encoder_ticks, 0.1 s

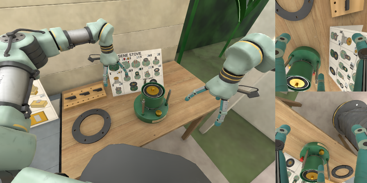R joints 104 47 -96 115 -115 110 79, 440 -220 260, 0 0 -100, -69 72 0, 142, tips 0 -82 147, 71 40 147, -71 40 147. L joints 102 37 -101 78 -114 107 60, 581 259 241, 0 0 -100, 58 81 0, 142, tips 0 82 146, 70 -41 146, -71 -41 146. Torso joints 403. Base. Camera 105 14 639, 68 14 -72, 20 -98 0
3236,2586,960,3362,743,3297,2942,142,0,-82,147,71,40,147,-71,40,147,3205,2473,897,2933,751,3262,2728,142,0,82,146,70,-41,146,-71,-41,146,403,0,0,2048

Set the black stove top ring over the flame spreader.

3236,2584,961,3361,743,3297,2943,142,0,-82,147,71,40,147,-71,41,147,3204,2474,897,2931,752,3261,2725,142,0,82,147,71,-41,146,-71,-41,146,403,4,2,2094
